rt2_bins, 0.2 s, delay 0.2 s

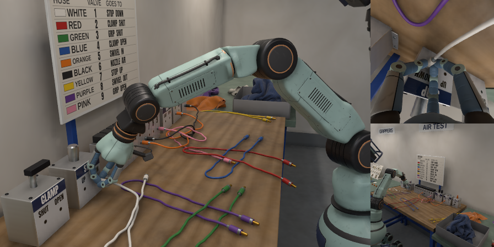R 633 297 53, 52 1 -85, -3 100 0, 7, tips 0 -18 145, 11 5 147, 1 4 143. Base. Camera 179 999 461, 28 -91 -30, -96 -29 -1

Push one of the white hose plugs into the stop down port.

0 126 128 128 128 128 128 255 128 129 128 127 128 128 129 128 129 128 128 128
